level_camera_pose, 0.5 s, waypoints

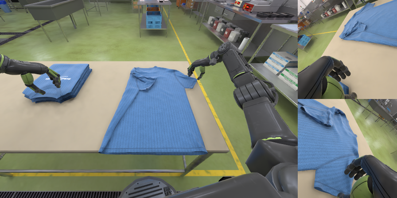R 298 441 613, 0 100 0, -74 0 67, 45, tips 15 17 124, 21 77 125, 4 77 126, -13 77 122, -28 79 110. L -417 317 356, 0 100 0, -62 0 -79, 41, tips 15 -19 124, 21 -75 125, 4 -75 125, -12 -75 122, -28 -78 109. Base. Head -13 47. Camera 1301, 0 73 68, 100 0 0
R575610403500600500426500567045t500500500i500500500m500500500r500500500l500500500 L396579339500600500438500421041t500500500i500500500m500500500r500500500l500500500 B500500500 E500500

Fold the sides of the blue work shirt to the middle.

R575621403500600500426500567045m500499500 Lm500501500l500501500 E498500
